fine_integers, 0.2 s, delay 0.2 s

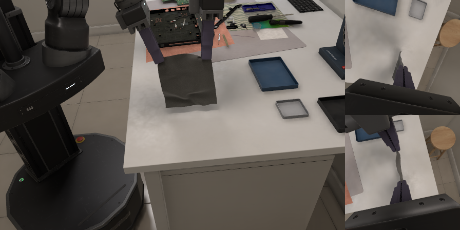R 473 176 934, 25 17 -95, 72 -69 7, 2. L 560 261 931, 5 -16 -99, 71 -69 15, 2. Camera 965 -271 1303, -55 53 -65, 74 67 -8
47285,17592,93358,-28008,-12101,-4577,182,55985,26081,93101,27425,11512,-270,186

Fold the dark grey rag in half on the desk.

49552,15234,91829,-29363,-13255,-6087,501,57884,24123,91269,26361,10969,455,0
